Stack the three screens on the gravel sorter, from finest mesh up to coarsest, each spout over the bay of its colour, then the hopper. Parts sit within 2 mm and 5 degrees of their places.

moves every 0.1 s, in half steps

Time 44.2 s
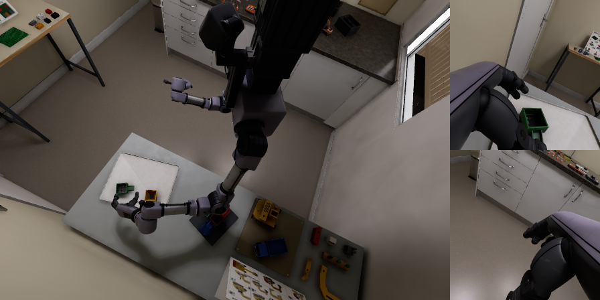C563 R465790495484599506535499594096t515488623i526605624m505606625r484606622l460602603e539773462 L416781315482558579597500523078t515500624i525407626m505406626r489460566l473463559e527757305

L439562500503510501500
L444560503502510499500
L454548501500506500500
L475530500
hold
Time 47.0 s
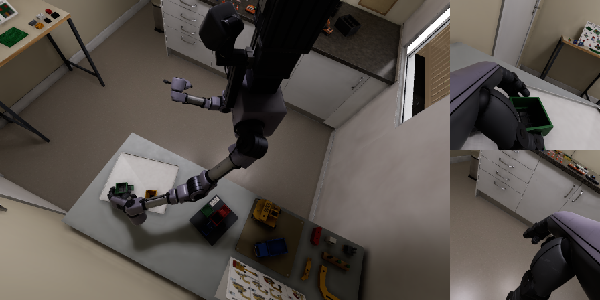C563 R465790495484599506535499594096t515488623i526605624m505606625r484606622l460602603e539773462 L401805329487557581599500515060t515491624i524415626m505416625r489460566l473463560e502751321

Lt500496500i500505500m500505500
Lt500496500i500505500m500505500
Lt500501500i500505500m500501500
Li500505500
Lt501483498i500507499m500508498r500500499l500500499
L502498499t502465492i499514497m500516495r500500497l500500497
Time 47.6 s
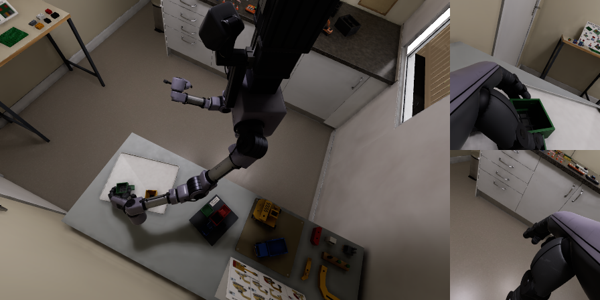C563 R465790495484599506535499594096t515488623i526605624m505606625r484606622l460602603e539773462 L401805329487557581599500515051t515488624i523422625m505422625r489460565l473462559e502751321

L507482495500496500500t504453485i498520495m500521493
L514464491500490500500i498521496m500522493r500500497l500500497
L526458484500482500500t505454485i498524495m500524493r500500497l500500498
L538458480500476500500r500500497l500500498
L548462479500470500500m500524492r500500497l500500498
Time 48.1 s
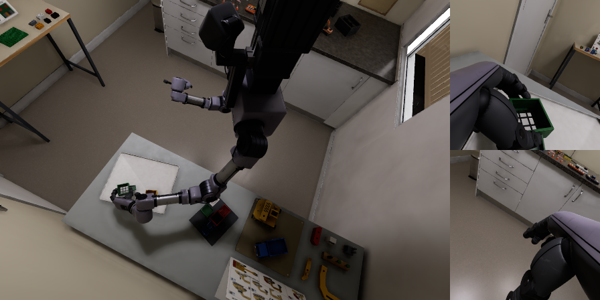C563 R465790495484599506535500594096t515488623i526605624m505606625r484606622l460602603e539773462 L406796326478558578596500527049t514486624i523422625m505422625r489460561l473462555e517760320

L553464475503466501500
L553468475503466501500t506454484r500499497l500499498
L550468474501466502500
L543472478501470502500
L535478484502476499500t507454484r500499499l500499499
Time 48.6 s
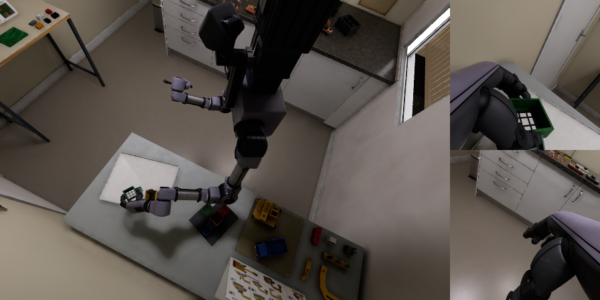C563 R465790495484599506535500594096t515488623i526605624m505606625r484606622l460602603e538773462 L419787318453558567582500557049t514486624i523422625m505422625r488459557l473462552e540767319

L518488490502488499500
hold
Lr500499499l500499499
hold
B499499501
B494495505
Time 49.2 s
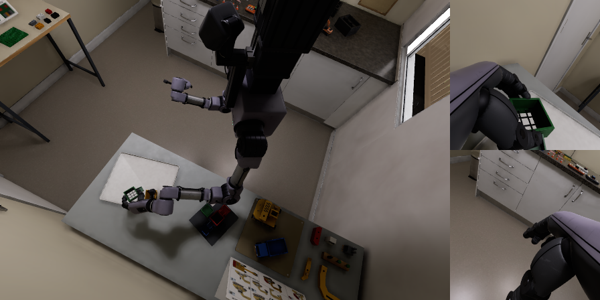C563 R465790495484599506535500594096t515488623i526605624m505606625r484606622l460602603e539773462 L420786317451557566580500560049t515486624i523422625m505422625r488457556l472460551e544767319

B486486513
B476476523
B468467531
B463461536
B460457540
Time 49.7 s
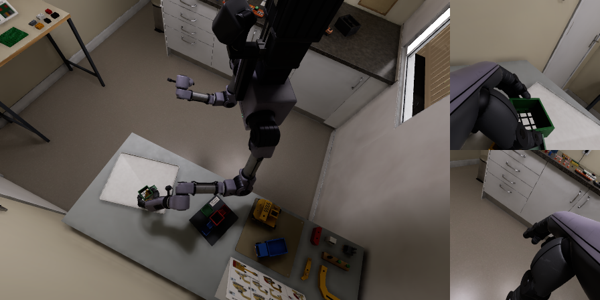C563 R469790501484599505527499596096t515488623i526605624m505606625r484606622l460602603e545773475 L441786320446557561575500567049t515486624i523422625m505422625r488457556l472460551e563767333

B458456542
B460458539
B464462535
B470468530
B478478521
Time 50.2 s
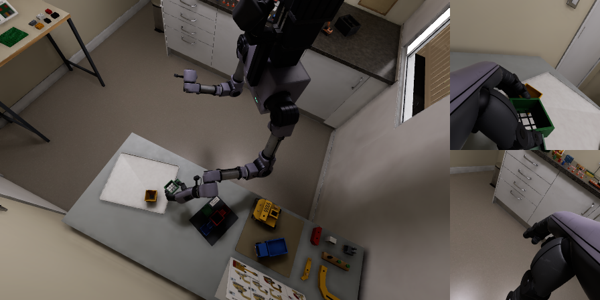C563 R474790513484599503513499599096t515488623i526605624m505606625r484606622l460602603e553773497 L471786330437557553564499576049t515486624i523422625m505422625r488457556l472460551e590767359

B487487512
hold
hold
hold
hold
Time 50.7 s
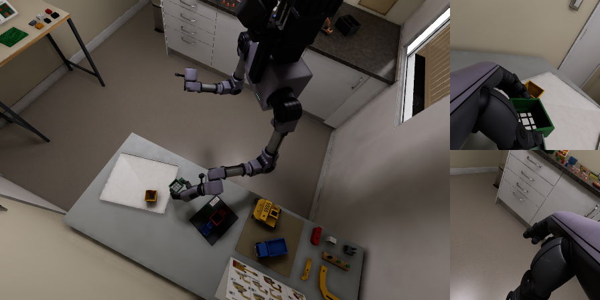C563 R474790514483599502511500599096t515488623i526605624m505606625r484606622l460602603e554773501 L475785331436557552563500578049t515486624i523422625m505422625r488457556l472460551e594767363

hold
hold
hold
L518498496500490500500
L535496492500478500500
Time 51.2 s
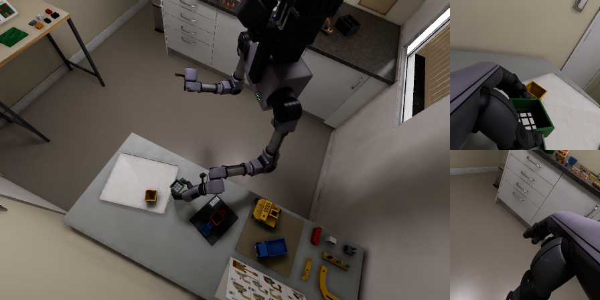C563 R474790514483599502511500599096t515488623i526605624m505606625r484606622l460602603e554773501 L478785330434557548559500581049t515486624i523422625m505422625r488457556l472460551e596768364

L548494492500470500500
L554492490500466500500
L559492488500464500500
L561492487501462502500
L562490489501462502500
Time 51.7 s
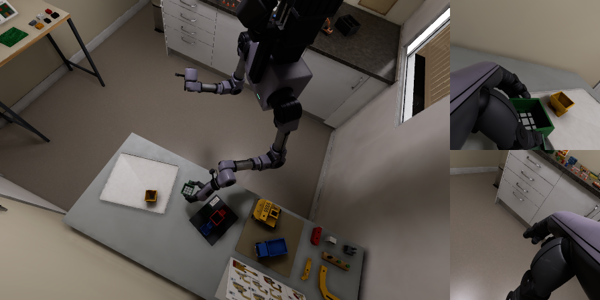C563 R474790514483599502511500599096t515488623i526605624m505606625r484606622l460602603e554773501 L491783326423557527533500594049t515486624i523422625m505422625r488457556l472460551e609769372

L560490490500462500500
L557492488500462500500
L557492486500460500500
L559492486500460500500
L557492486500462500500
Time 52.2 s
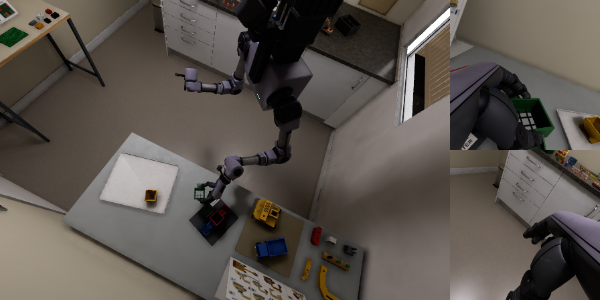C563 R474790514483599502511500599096t515488623i526605624m505606625r484606622l460602603e554773501 L509780321418558496494500600049t515486624i523422625m505422625r488457556l472460551e619769380

L559492488500460500500
L559492488500460500500
L557492486498462501500
L557492486500462500500
L557492486500460500500
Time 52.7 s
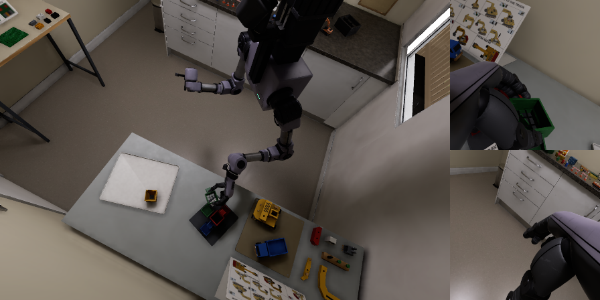C563 R474790514483599502511500599096t515488623i526605624m505606625r484606622l460602603e554773501 L525778316425557467460500592049t515486624i523422625m505422625r488457556l472460551e623768386

L557492486500460500500
L557492486500460500500
L552494486500464500500
L547496488500468500500
L537496489500474500500
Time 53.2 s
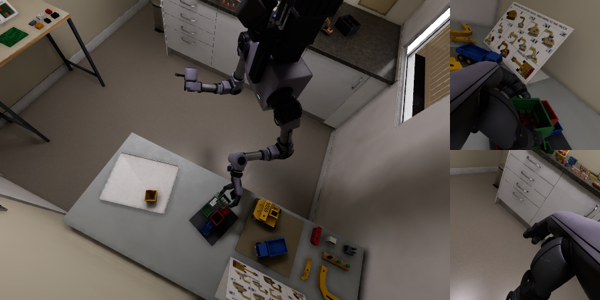C563 R474790514483599502511500599096t515488623i526605624m505606625r484606622l460602603e554773501 L539776312439557445433499574049t515486624i523422625m505422625r488457556l472460551e624768388

L520498495502484499500
hold
L500500500
hold
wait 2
L499500498
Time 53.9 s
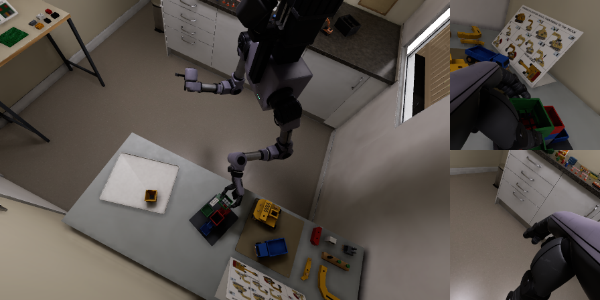C563 R474790514483599502511499599096t515488623i526605624m505606625r484606622l460602603e554773501 L541776311442557442429499571049t515486624i523422625m505422625r488457556l472460551e623769387

hold
hold
hold
L487504475499500496500
L476506449498502494500
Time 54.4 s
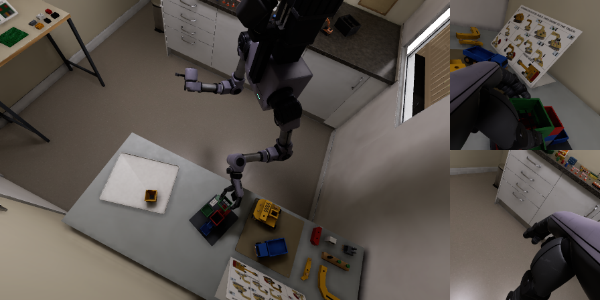C563 R474790514483599502511499599096t515488623i526605624m505606625r484606622l460602603e554773501 L540776309442558442429500571049t515486624i523422625m505422625r488457556l472460551e622769385

L472504438498502494500
L476506443501502496500
L478510455502502493500
L478510461500500494500
L483510474499500496500
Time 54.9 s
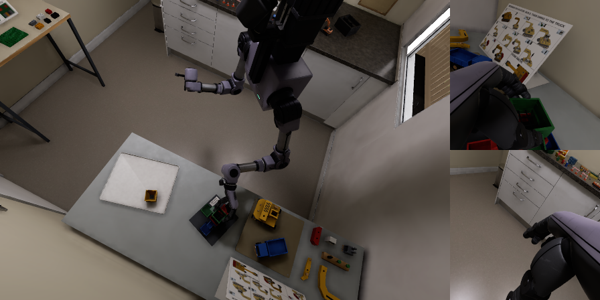C563 R474790514483599502511500599096t515488623i526605624m505606625r484606622l460602603e554773501 L533778295445561443431504572049t515486624i523422625m505422625r488457556l472460551e615768371

L489510487499500498500
L496512495
L497510497
L494506500
L492504501501500502500
